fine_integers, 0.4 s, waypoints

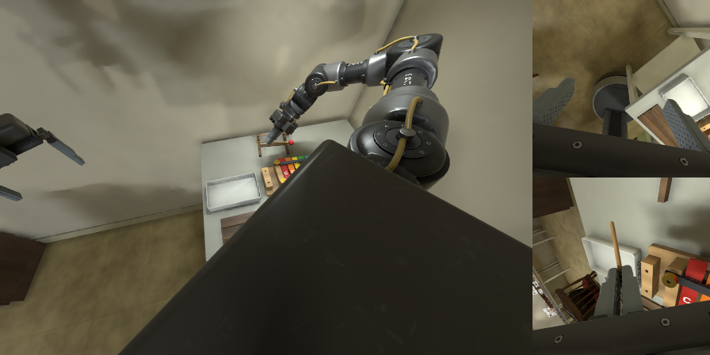R 432 -453 158, 25 64 -73, -32 -65 -68, 5. L 589 102 373, 0 0 -100, 0 -100 0, 110. Base. Head -49 57. Camera 96 -53 693, 36 -41 -84, -75 -66 0
43210,-45315,15797,-23348,5163,-1447,499,58930,10176,37329,-31412,2,6,11000,0,0,0,-8508,10007

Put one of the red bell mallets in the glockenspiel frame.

39965,-41702,16925,-21094,10340,2003,441,58938,10179,37330,-31416,2,1,11000,-5,3,-1,-8489,10008
